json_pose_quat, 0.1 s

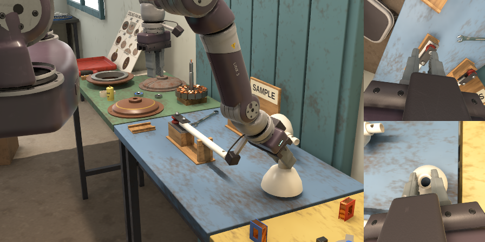R 611 14 907, 63 25 -74, 33 -94 -3, 25. L 400 451 1034, 0 0 -100, 87 50 -1, 21. Camera 125 -855 1368, 25 90 -35, 96 -27 -2
{"right": {"position": [0.611, 0.014, 0.907], "rotation": [0.075, -0.920, -0.152, -0.353], "gripper": 0.025}, "left": {"position": [0.400, 0.451, 1.034], "rotation": [0.001, -0.500, -0.866, 0.003], "gripper": 0.021}}

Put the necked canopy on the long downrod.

{"right": {"position": [0.610, 0.013, 0.920], "rotation": [0.112, -0.931, -0.109, -0.331], "gripper": 0.000}, "left": {"position": [0.399, 0.450, 1.034], "rotation": [0.001, -0.501, -0.866, 0.002]}}
